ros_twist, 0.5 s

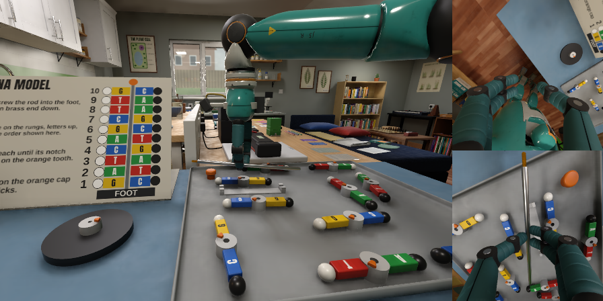R 544 -226 86, 0 -1 -100, 82 -57 1, 2, tips 0 -9 144, 12 10 146, -12 10 146. L 373 238 346, -1 0 -100, 53 -85 0, 30, tips 0 24 146, 12 -23 147, -12 -23 147. Base. Head -24 15. Camera 191 -38 217, 88 -39 -26, -40 -91 0

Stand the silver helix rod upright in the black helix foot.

right_twist: {linear: {x: -0.045, y: 0.128, z: 0.058}, angular: {x: 0.14, y: 0.14, z: -1.42}}
right_gripper: {position: 0.000}
right_thumb: {thumb_x: 0.000, thumb_y: 0.000, thumb_z: 0.000}
right_index: {index_x: 0.000, index_y: 0.000, index_z: 0.000}
right_middle: {middle_x: 0.000, middle_y: 0.000, middle_z: 0.000}
left_twist: {linear: {x: 0.140, y: -0.157, z: -0.021}, angular: {x: 0.02, y: -0.02, z: 1.40}}
left_gripper: {position: 0.030}
left_thumb: {thumb_x: 0.000, thumb_y: 0.000, thumb_z: 0.000}
left_index: {index_x: 0.000, index_y: 0.000, index_z: 0.000}
left_middle: {middle_x: 0.000, middle_y: 0.000, middle_z: 0.000}
cmd_vel: {linear: {x: 0.000, y: 0.000}, angular: {z: 0.000}}
head: {pan: 0.00, tilt: 0.00}
